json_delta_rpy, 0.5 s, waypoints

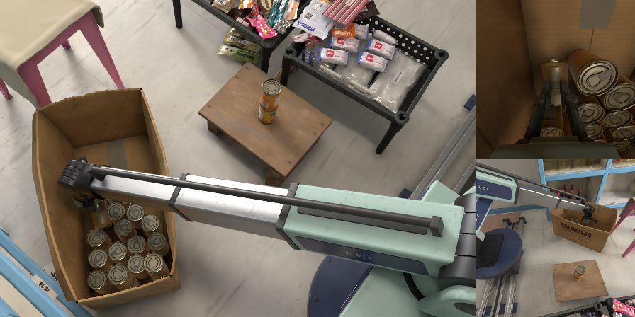R 819 255 73, 0 0 -100, -57 -82 0, 15. Base. Camera 236 375 1484, 24 -33 -92, -77 -63 3

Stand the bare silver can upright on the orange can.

{"arm": {"position": {"x": 12.6, "y": -8.5, "z": -3.5}}}
